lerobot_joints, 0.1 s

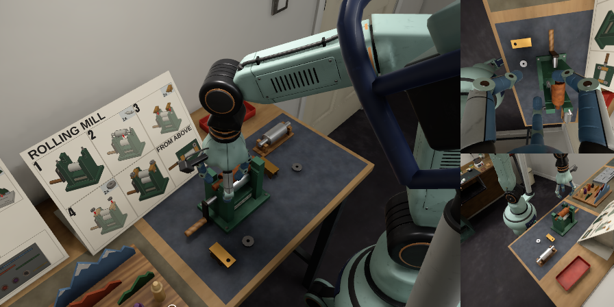R joints -22 -4 111 -3 64 69, 341 133 212, 1 1 -100, 69 -72 0, 56, tips 0 -36 147, 31 18 147, -31 18 146. Torso joints 241. Base. Camera 47 519 820, 40 -56 -73, -81 -59 0
{"j1.pos": -21.9, "j2.pos": -4.4, "j3.pos": 110.7, "j4.pos": -3.4, "j5.pos": 64.4, "j6.pos": 69.4, "grip.pos": 39, "thumb_x.pos": 0.0, "thumb_y.pos": -36.1, "thumb_z.pos": 146.9, "index_x.pos": 31.4, "index_y.pos": 18.0, "index_z.pos": 146.8, "middle_x.pos": -30.9, "middle_y.pos": 18.4, "middle_z.pos": 146.5, "t1.pos": 241.4, "forward.pos": 0.0, "left.pos": 0.0, "turn_left.pos": 0.0}

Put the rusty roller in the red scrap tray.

{"j1.pos": -13.6, "j2.pos": -2.4, "j3.pos": 107.6, "j4.pos": -2.5, "j5.pos": 65.5, "j6.pos": 41.8, "grip.pos": 40, "thumb_x.pos": 0.0, "thumb_y.pos": -35.9, "thumb_z.pos": 146.9, "index_x.pos": 31.3, "index_y.pos": 17.9, "index_z.pos": 146.8, "middle_x.pos": -30.9, "middle_y.pos": 18.5, "middle_z.pos": 146.1, "t1.pos": 241.4, "forward.pos": -0.2, "left.pos": -0.1, "turn_left.pos": 0.0}
